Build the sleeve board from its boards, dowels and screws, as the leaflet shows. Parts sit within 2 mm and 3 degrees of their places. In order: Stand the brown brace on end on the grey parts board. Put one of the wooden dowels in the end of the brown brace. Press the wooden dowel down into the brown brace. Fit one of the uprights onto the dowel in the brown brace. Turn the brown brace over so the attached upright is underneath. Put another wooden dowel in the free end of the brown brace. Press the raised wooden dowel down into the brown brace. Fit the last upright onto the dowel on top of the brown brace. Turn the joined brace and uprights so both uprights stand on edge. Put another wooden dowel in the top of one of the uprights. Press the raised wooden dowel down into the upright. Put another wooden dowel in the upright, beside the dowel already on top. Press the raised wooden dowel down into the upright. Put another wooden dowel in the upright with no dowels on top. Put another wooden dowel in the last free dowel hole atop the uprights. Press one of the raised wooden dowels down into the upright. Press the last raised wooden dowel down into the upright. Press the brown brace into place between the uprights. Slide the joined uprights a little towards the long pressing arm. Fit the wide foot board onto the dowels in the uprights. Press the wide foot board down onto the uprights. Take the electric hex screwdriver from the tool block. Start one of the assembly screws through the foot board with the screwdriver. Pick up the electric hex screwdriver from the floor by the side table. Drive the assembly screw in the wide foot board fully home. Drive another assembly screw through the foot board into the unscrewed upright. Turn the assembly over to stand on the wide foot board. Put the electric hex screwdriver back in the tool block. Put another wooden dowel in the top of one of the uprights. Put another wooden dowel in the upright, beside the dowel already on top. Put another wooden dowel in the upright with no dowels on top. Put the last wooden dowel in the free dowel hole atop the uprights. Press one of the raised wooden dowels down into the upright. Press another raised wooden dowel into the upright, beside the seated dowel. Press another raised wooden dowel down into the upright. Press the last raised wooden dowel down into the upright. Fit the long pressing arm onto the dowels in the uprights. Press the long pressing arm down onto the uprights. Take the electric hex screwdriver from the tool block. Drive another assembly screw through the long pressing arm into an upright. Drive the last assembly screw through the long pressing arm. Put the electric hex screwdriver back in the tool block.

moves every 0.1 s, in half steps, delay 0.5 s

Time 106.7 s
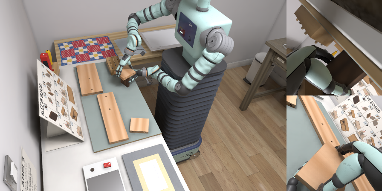C545 R477726525504600495427500432081t515481600i518594602m503592605e490683616 L479742527430509429571501430064t512502604i517426605m503425605e563714479

R503480501t498498498i500503497
R501468502t498501501i500498503 Lt500461495
R496460509500502500500
R487458529500510500500i500498502
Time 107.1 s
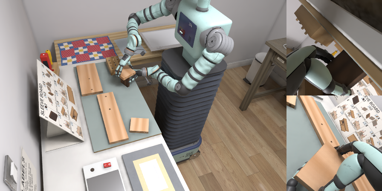C545 R477726525504600495427499432081t515476596i518601597m503600599e491684616 L479742527430509429571501430064t512502604i517426605m503425605e563714479

R479464547503518501500
R473480557503522501500
R469494562503524501500
R467498563503524501500
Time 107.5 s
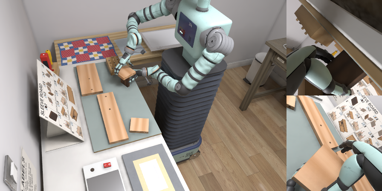C545 R476720526504600495426499432081t513474594i518605594m503604596e489680617 L479742527430509429571502430064t511502604i517426605m503425605e563714479

R469498562503524501500
R473498560504524502500
R475498556504522502500
R479498547503520501500
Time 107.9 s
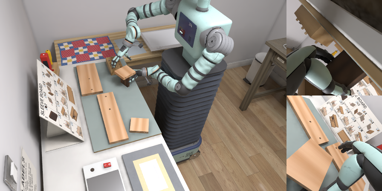C545 R470716538503600496417500445081t513475595i517604595m503604596e490675626 L479742527430509429571502430064t511502604i517426605m503425605e563714479

R483498538501516502500
R489498525501510502500
R495496512
hold
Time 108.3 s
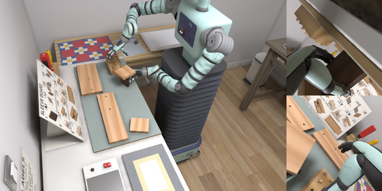C545 R464716551501600497409500459081t513475595i517604595m503604596e494672635 L479742527430509429571502430064t511502604i517426605m503425605e563714479

Lt502461496
R502498499
hold
hold
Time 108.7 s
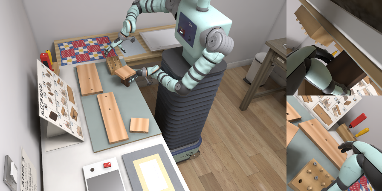C545 R460716558501600497405500468081t513475595i517604595m503604596e495670639 L479742527430509429571502430064t511502604i517426605m503425605e563714479

Rt500501501i499498502m500496501
Rt500505504i498494505m500472503
Rt500510506i496489507m501444489
Rt501513507i496487507m501442474
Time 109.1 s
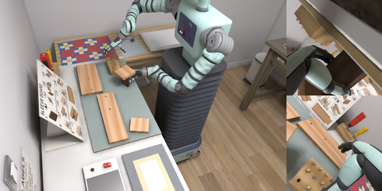C545 R460716559501600497405500468081t513475595i517604595m503604596e495670639 L479742527430509429571502430064t511502604i517426605m503425605e563714479

R503496498500502500500t503511505m502461468
Rt501507503m501484477
Rt499503501
Rm500498494
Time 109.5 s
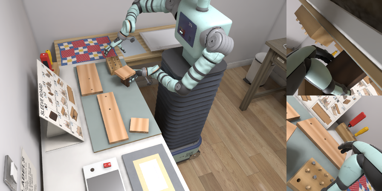C545 R460716559500600497405500468081t512477597i516601598m503588599e495670639 L479742527430509429571502430064t511502604i517426605m503425605e563714479

Rt499507501i500498501m500499496 L502496499
R503498501t500513501i500492501 L502490499
R503500501t500516501i500489501 L502482499t503461496
R502502499t500513501i500489501m500500499 L502470496496502498500
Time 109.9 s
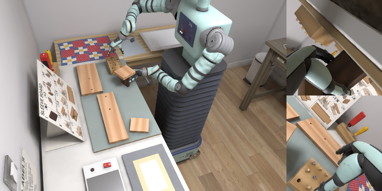C545 R460716559501600497405500469062t514489603i513590604m505538568e495670639 L479742527430509429571501430064t511502604i517426605m503425605e563714479

R503504498t500513500i500488500 L505460493490502492500
R503508498t500514500i500487500 L506466490485502486500
R502512496t500513500i500488500 L505478485480504482500
R504512495t500510500i500488500 L505484485476506479500
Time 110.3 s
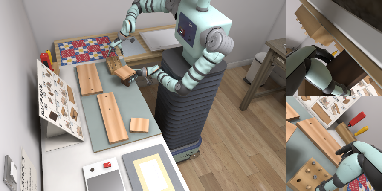C545 R460717559501600497405500469046t513501604i513582605m505537563e495670639 L479740527430509429571501430064t511502604i517426605m503425605e563714479

R504510495t500508500i500488500 L507486484476506479500
R502512496t500500499i500497500 L507484484476506479500
R503512498t501510497i501488497m500500499 L507484484475506477500e486488485
R503512498t500503500i500496500m500500501 L507486484473504478500
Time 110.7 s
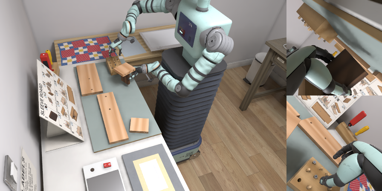C545 R460719559501600497405500469026t513514605i513569605m505537562e496672638 L480735525429509430569489429064t512502604i517426605m503425605e563713474

R502512496t501507499i501492499m500500499 L507486484474504480500
R502510496t499496501i499503501m500500501 L506490487474504480500
R504510495t500502499i500497499 L507494489474502480500
R504510495t501513496i502487496m500500498 L506494490474502480500
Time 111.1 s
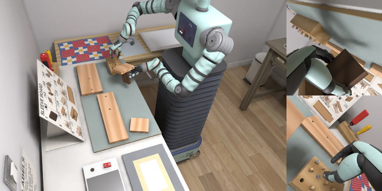C545 R460722558501600497405500469014t513522604i513559605m505537562e496674638 L481732522427508432562464430064t512502604i517426605m503425605e561711469

R502510496501500502500t500502500i500498500m500500499 L504494491473504481500
R504510495t500510497i501491497m500500498 L506494490473504481500
R504510495t499492503i498509503m500500501 L507496489473502481500e489496509
R504510495 L507496491473502481500
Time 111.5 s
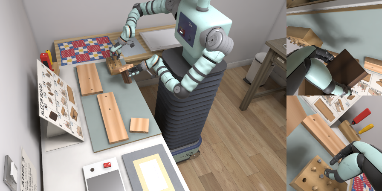C545 R460725557501600497405500469007t513526604i513553605m505537562e497676637 L483731518426507433551441438064t512502604i517426605m503425605e559710469

R504510495 L507494491473504481500
R504508495m500500501 L506494490473504481500
R505508493t500498500i500501500 L506494490473502481500
R505510493 L506494490474502480500
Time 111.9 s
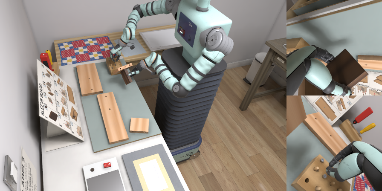C545 R460728557500600498405499469000t513533602i514545603m505537561e497678636 L484730516425504434539422451064t512502604i517426605m503425605e557709471

R506510494 L508494490474504480500
R506508494 L507496489473504481500
R503506494 L507496491474504483500
L507496491474502483500t504461496
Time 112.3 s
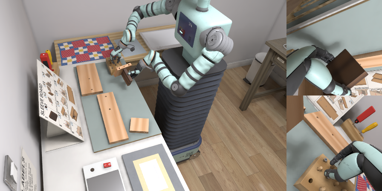C545 R461731556500600498405499469007t513526605i513553606m505537562e498680635 L484729513423501436525408469064t512502604i517426605m503425605e556709474

R503500498 L506496490471502482500
L505496493472504484500
L505496493470504485500
L505496493470504485500
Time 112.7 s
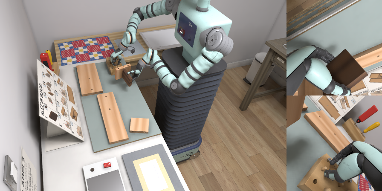C545 R461734554500600498405499469008t513525605i513553605m505537563e498682634 L486729511422500438509401488064t511502604i517426605m503425605e556709477

L507496491472502484500e493496511
L507498491470502485500
L506498494471504487500e487490505
L505496493471504487500
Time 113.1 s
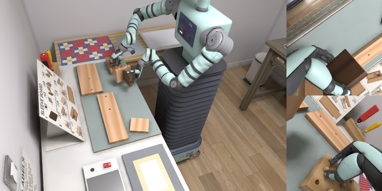C545 R461735554500600498405499469008t513525605i513553605m505537563e498682633 L486728509420498440495401510064t512502604i517426605m503425605e555709481

L504496491472504484500e491494505
L505496493472504484500
L505496493470504485500
L505498493470504485500
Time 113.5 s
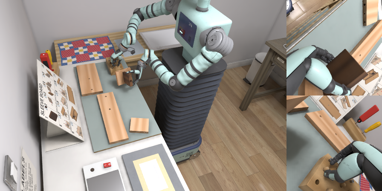C545 R461735554500600498405499469008t513525605i513553605m505537563e498682633 L487728508418494443484407533064t512502604i517426605m503425605e553708483

L505496493473502486500
L505496493473502486500
L507498491470504485500
L507500491470504485500t505461496
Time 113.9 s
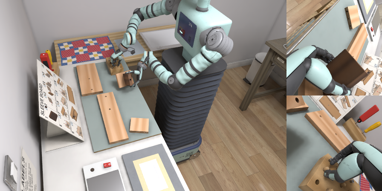C545 R461735554500600498405499469008t513525605i513553605m505537563e498682633 L487727506415492448474420554064t512502604i517426605m503425605e553708485

L505502493471504487500
L505502493470504488500
L504502491470504488500
L505504493470504488500
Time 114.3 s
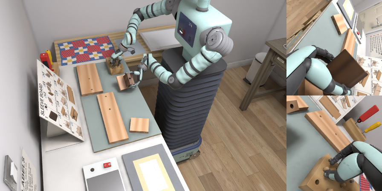C545 R461735554500600498405499469008t513525605i513553605m505537563e498682633 L488727505412491453467440573064t512502604i517426605m503425605e554708486

L505502493470504488500
L505502493470504488500
L504504491472504488500
L504508491476504491500
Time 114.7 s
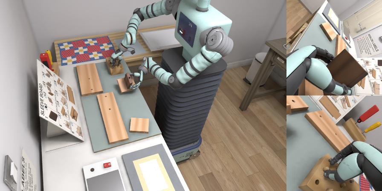C545 R461735554500600498405499469008t513525605i513553605m505537563e498682633 L488727504410490457464460584064t513502604i517426605m503425605e554709487

L503514494482504492500e505502504
L503516498488502495500
L504514500
L503508498t502461495
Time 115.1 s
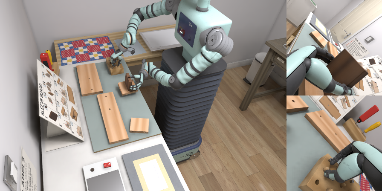C545 R461735554500600498405499469008t513525605i513553605m505537563e498682633 L488728503408490462464485592064t513502604i517426605m503425605e555709486

L502500499
hold
hold
hold
